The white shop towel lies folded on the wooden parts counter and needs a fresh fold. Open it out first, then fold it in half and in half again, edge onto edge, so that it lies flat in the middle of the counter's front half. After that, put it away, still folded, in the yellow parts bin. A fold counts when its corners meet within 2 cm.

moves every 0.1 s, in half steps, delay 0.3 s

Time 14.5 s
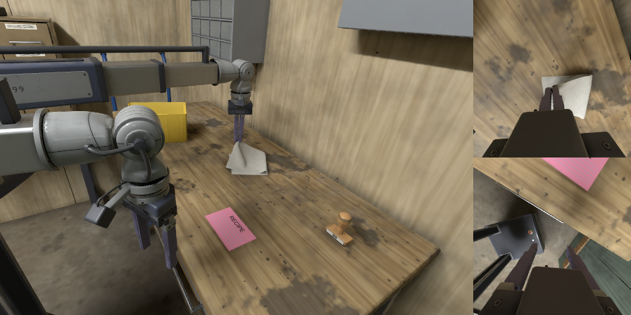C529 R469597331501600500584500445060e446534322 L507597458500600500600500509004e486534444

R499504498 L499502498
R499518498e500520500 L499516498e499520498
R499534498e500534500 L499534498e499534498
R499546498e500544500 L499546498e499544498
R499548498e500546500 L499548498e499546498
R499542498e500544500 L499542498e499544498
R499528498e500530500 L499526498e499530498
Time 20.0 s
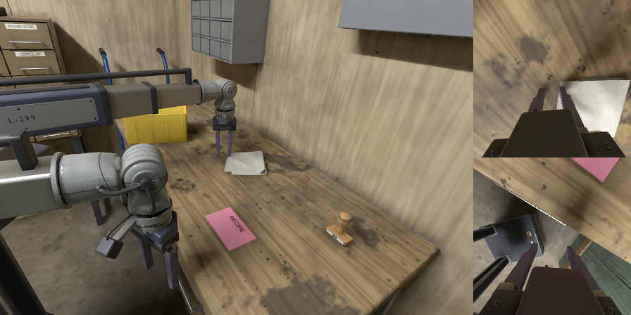C529 R469612331501600500584500445060e446549322 L494612456501600500600499509031e474549442

L499480498
hold
hold
L518496490500500500530
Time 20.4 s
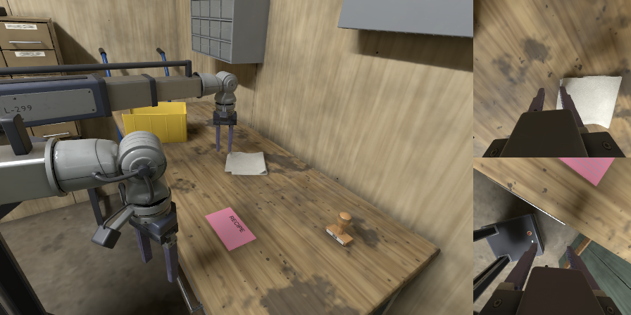C529 R469606331501600500584500445060e446544322 L494606456500600500600500509031e474544442

L536496480
L556496472
L567496466
R499498498 L575496464
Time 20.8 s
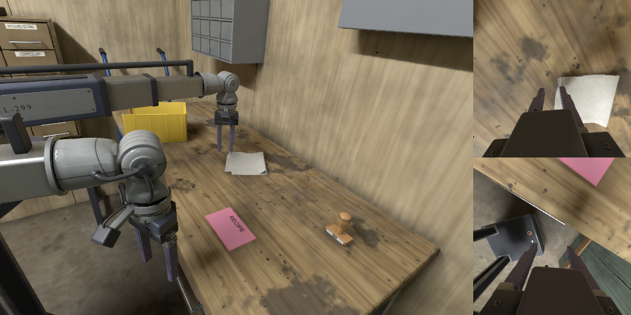C529 R469606331501600500584500445060e446544322 L497606455500600500600500509031e475544441

L573496465
L560496471
L545496477
L523496486
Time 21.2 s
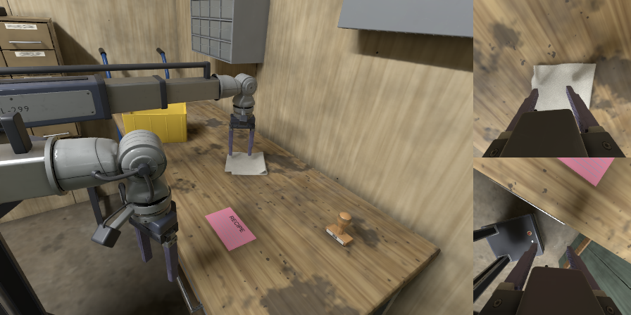C529 R469606331501600500584500445060e446543322 L511606449500600500600500509061e488543436

L506496494
hold
hold
L499498498
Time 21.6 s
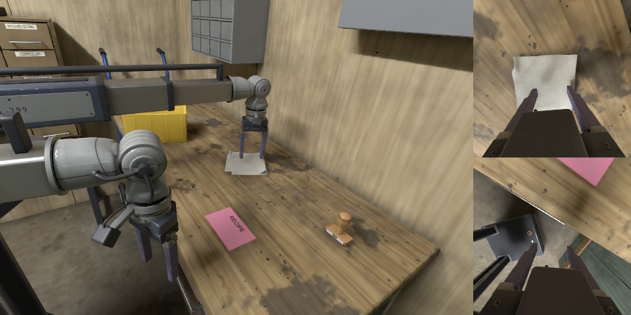C529 R469606331501600500584500445060e446543322 L520606445500600500600500509061e497543433

R499500498
R499502498 L499500498
R499504498 L499502498
R499504498 L499504498
R499504498 L499504498
R499506498 L500504500
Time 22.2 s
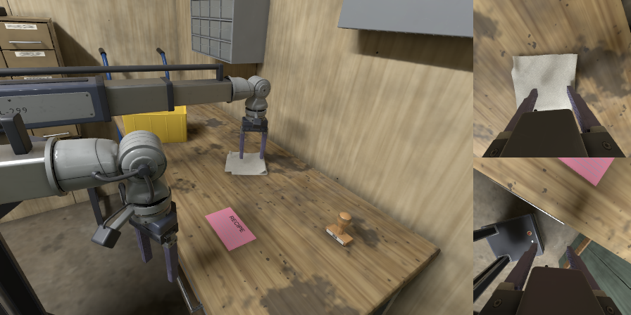C529 R469607331501600500584500445060e446544322 L520607445500600500600500509061e497544433

R499508498 L500506500
R499508498 L497508499
R499508498 L497506499
R499508498 L499506498
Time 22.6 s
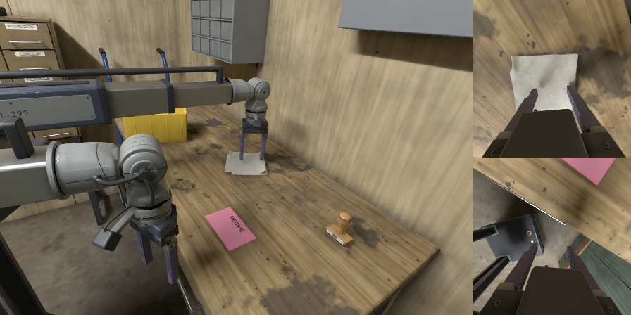C529 R470608331501600500584500445060e446545322 L520608445500600500600500509061e497545433

R499508498 L499506498
R499508498 L499506498
R497506499 L499506498
R497506499 L499504498
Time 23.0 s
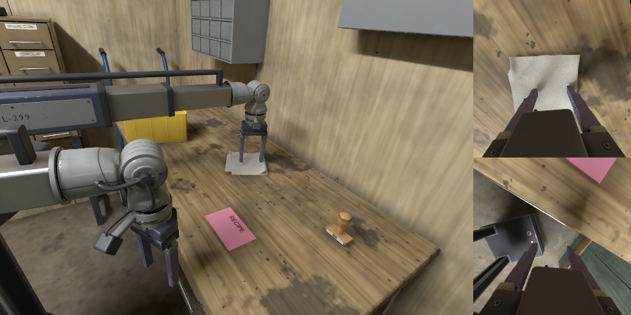C529 R470610331501600500584500445060e446547322 L520610445500600500600500509061e497547433

R500504500 L499504498
R500504500 L499502498
R499502498 L499502498
R499498498 L499496498
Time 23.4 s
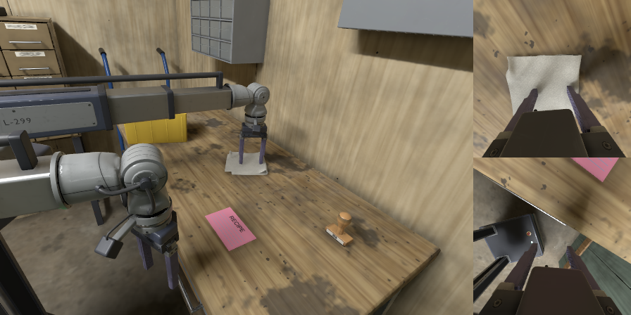C529 R469612331501600500584500445060e446549322 L520612445500600500600500509061e497549433

hold
hold
hold
R499498498
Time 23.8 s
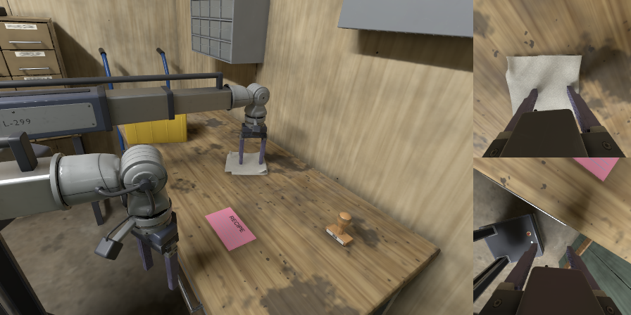C529 R469612331501600500584500445060e446550322 L520612445500600500600500509061e497550433

L499498498500504500500
L499498498500514500500
L499498498500528500500
L501498497500538500500
L501498497500546500500
